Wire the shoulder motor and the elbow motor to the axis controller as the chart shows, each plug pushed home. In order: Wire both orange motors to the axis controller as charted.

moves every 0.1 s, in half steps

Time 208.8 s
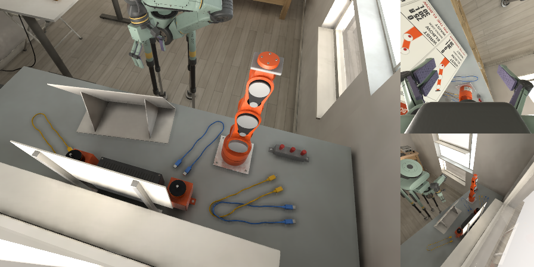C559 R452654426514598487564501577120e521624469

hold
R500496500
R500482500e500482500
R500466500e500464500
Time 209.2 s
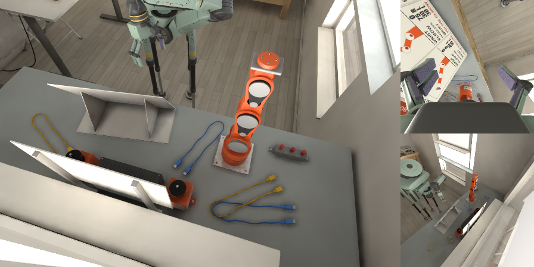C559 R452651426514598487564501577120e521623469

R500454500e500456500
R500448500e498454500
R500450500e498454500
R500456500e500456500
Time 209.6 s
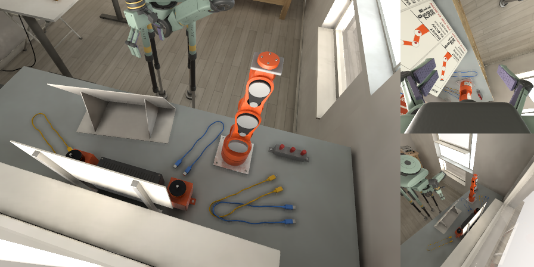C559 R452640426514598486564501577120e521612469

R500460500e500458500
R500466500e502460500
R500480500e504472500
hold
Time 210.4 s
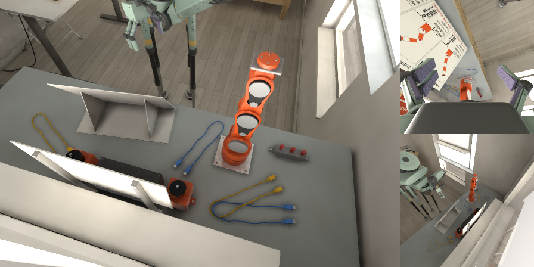C559 R452634426514598487564501577120e521604469

B496502500
B484506500
B470512500
B460516500
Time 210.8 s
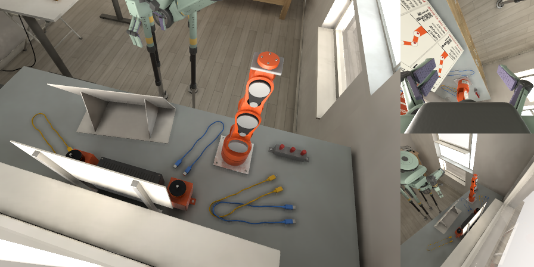C559 R455634435514598487564501577120e523604475

B459516500
B464514500
B478509500
hold
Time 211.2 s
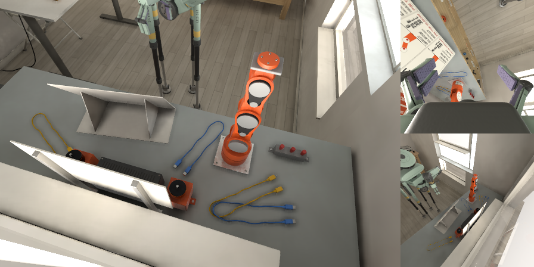C559 R459633449514598486564502577120e528604491

hold
hold
hold
hold
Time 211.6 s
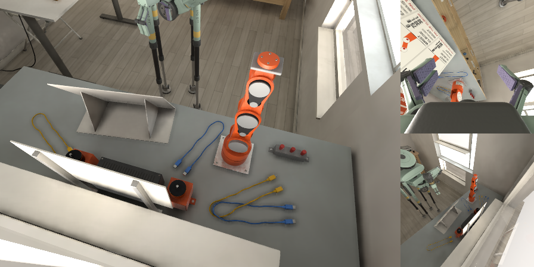C559 R459634448514598486564501577120e528604490

hold
hold
hold
R499484468490504521460
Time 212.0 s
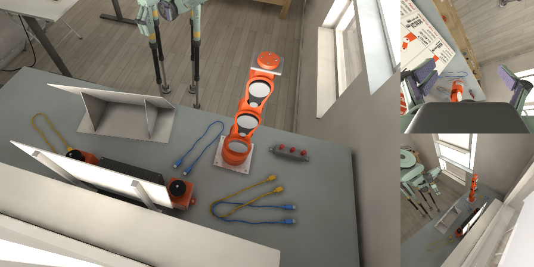C559 R458634447513598486565503576120e528604490

R497466432480508542460
R504448405470510561460
R512432388461510572460
R527418378454510581460e550632483
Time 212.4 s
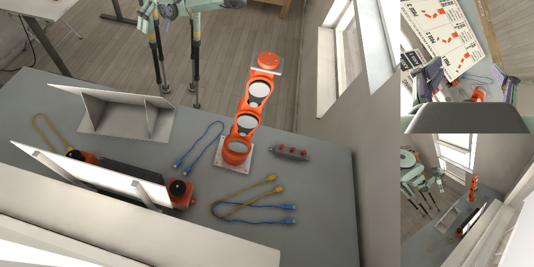C559 R459621426465587464557550565096e537621489

R541416377452510581460e538642476
R554418378450508580460e521644472
R560420377446506580460e502648464
R565426377442502580460e481658456
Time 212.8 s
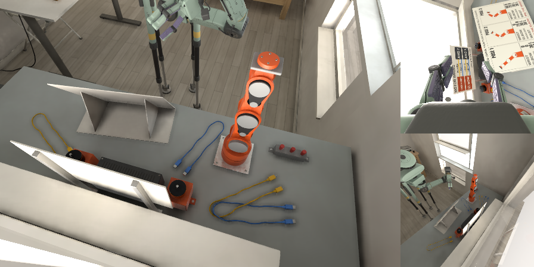C559 R471603399424534445516592536060e542651482

R563434375440498581466
R551438374436492581500
R533442378438486579500
R510440386442478580500
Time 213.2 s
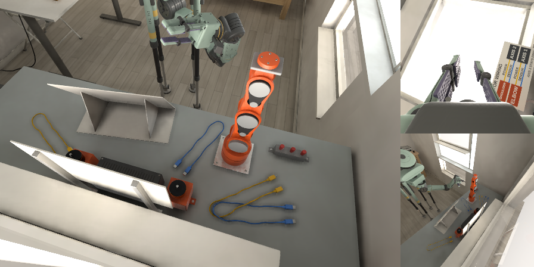C559 R480589372428462442458591492031e527680467

R492436400448472582500
R482444425465470570500
R479454452480474556500
R481452472485476550500e399512458
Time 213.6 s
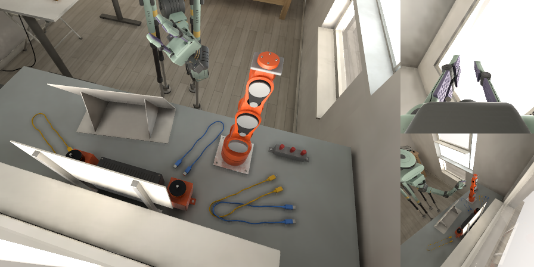C559 R476577358468423445427557463030e499692453

R477452474489476549500e379502456
R476446480496472561500e338492455
R477440490504466576500e317466459
R496448517513462583500e334444471
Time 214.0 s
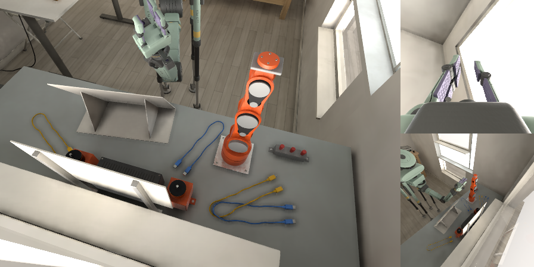C559 R472565355519420444419520445030e468689444

R519458546521460588500e351420481
R543490564535464589500e369410494
R561520580543470588500e384400502
R572552591551476585500e403398510
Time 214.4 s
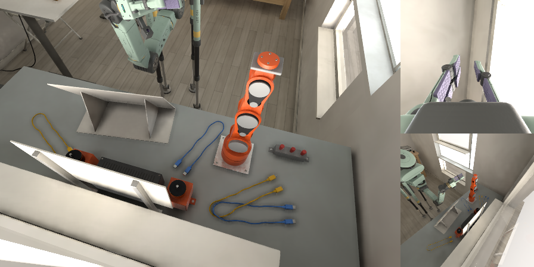C559 R483566370572467439433490427030e440672442

R575578599557482585500
R565596598558490578500
R554608595558500574500e460406518
R538618597558510572500e464406522
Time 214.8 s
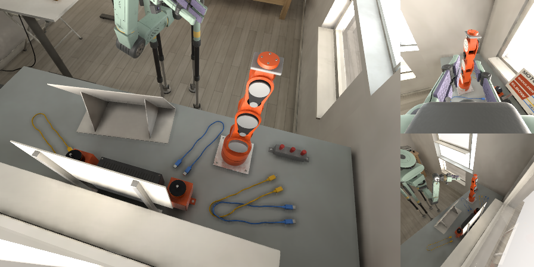C559 R497588390573536442442489419030e428652446

R522620596556518571500e455400535
R506620596553526569500e442378556
R489616592549534567500e447364572
R478594575538536556500e469376572
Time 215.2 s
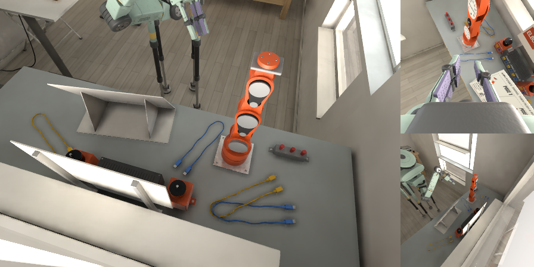C559 R497613410532582453430487430031e417628457

R476572559529532545500e492402555
R481540534517520528500e505448526
R491514513e505482508
hold
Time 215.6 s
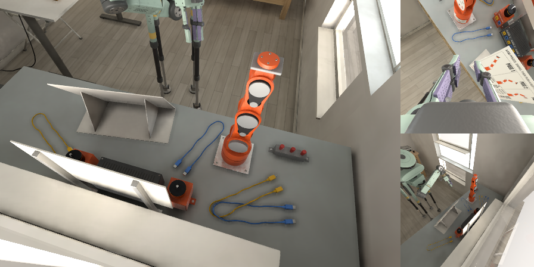C559 R494620416512590459424481437030e416615464

hold
hold
B505500497
B514501490
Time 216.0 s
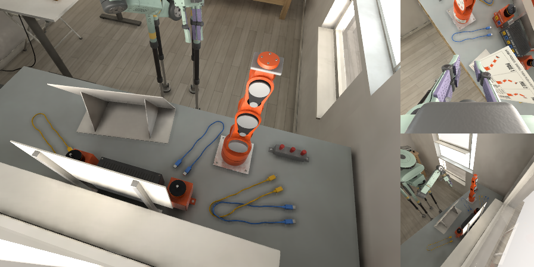C559 R493620415512590459424481438030e416615464

B526502482
B537503475
B546503468
B554503462
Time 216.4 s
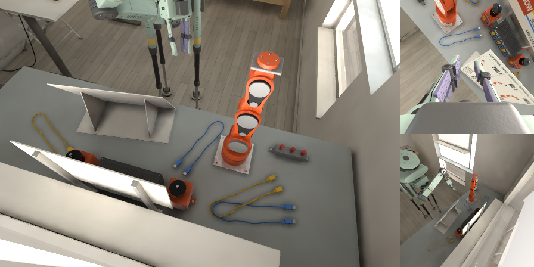C559 R479620392507591458418481445030e406615448

R500502498 B559503459
B564504455
B565504454
B565503454
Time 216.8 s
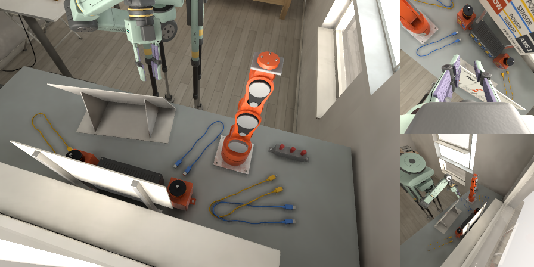C559 R459620366502591458412482456030e395615433

B562503457
B557503461
B551503464
B542502470
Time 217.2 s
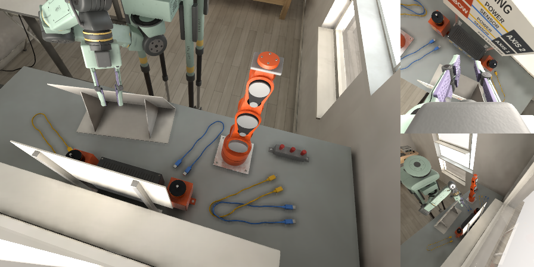C559 R436620343498591458408482466030e380615417

B532502477
R500496504500500500500 B522502484
B510501493
hold
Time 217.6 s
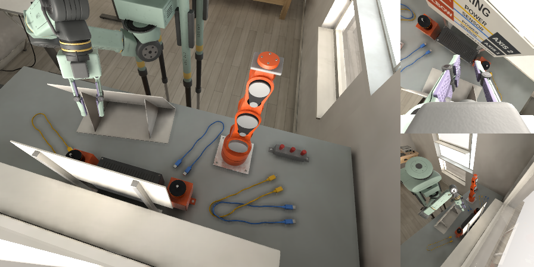C559 R427620336496591458406482470030e373615411

hold
hold
R500502498
hold
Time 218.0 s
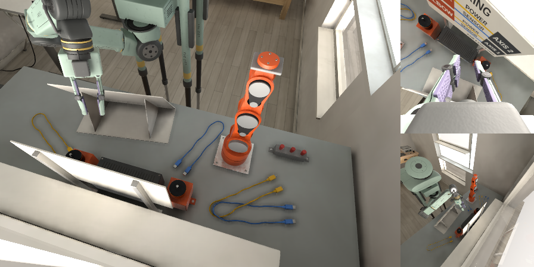C559 R428620337496591458406482470030e373615411

hold
R490500503500498502500
R476506504502496502500
R457530509502492504500
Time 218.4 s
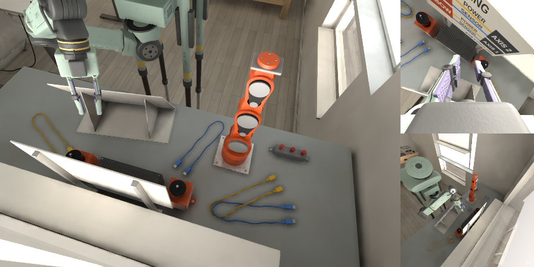C559 R424621338496591459407481467030e372616412

R441558512503490508500e459530547
R431576515503488510500e455528565
R426580520503488512500e456542561
R423582518503488514500e463534566
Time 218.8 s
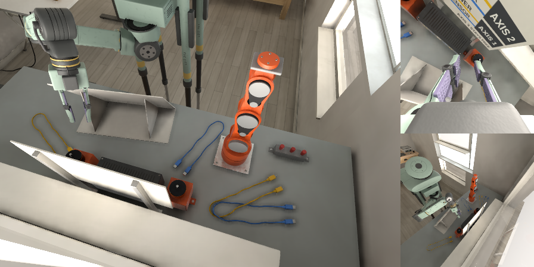C559 R409638341492591460413474459030e362625423

R423584516504488516500e467526572
R424582520504488516500e472536561
R425582518505488514500e473552551
R425580516507490509500e477554547
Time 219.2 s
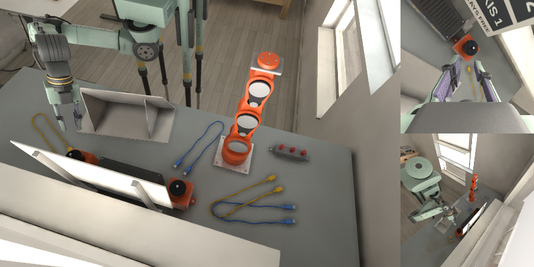C559 R390659346486592463421467449030e355636440

R429578515507490505500e479556548
R435572517506490501500
R439568516508490497500
R443564514511490491500
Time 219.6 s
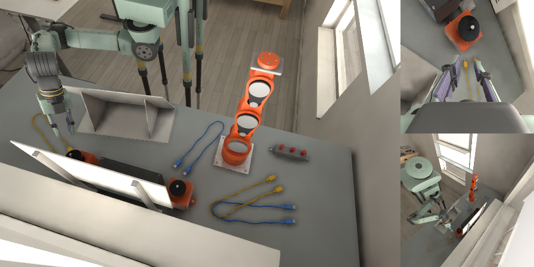C559 R378672349490594467424471442031e352646447

R443564514513488487500
R441566514512488483500e497546524
R441568514514488480500
R443566516516488478500
